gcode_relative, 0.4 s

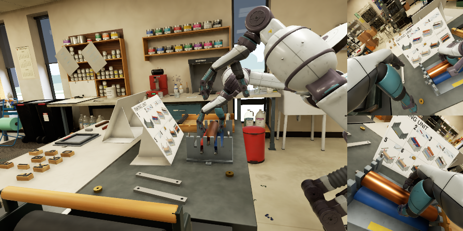R 720 241 96, 1 0 -100, 100 -1 1, 56, tips 21 20 153, 30 95 154, 6 96 155. L 642 449 298, 0 0 -100, -100 0 0, 119, tips 21 14 152, 30 -130 154, 6 -130 154. Base. Camera 615 1222 401, 28 -93 -22, -96 -27 -8

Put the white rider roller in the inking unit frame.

T1 G91 G1 X-4.5 Y-51.6 Z46.4 A0.0 B2.1 C0.0 S45.5
T1 M100 (thumb) 0.4 5.4 0.0
T1 M100 (index) 0.0 -4.8 0.0
T1 M100 (middle) 0.0 -4.9 0.0
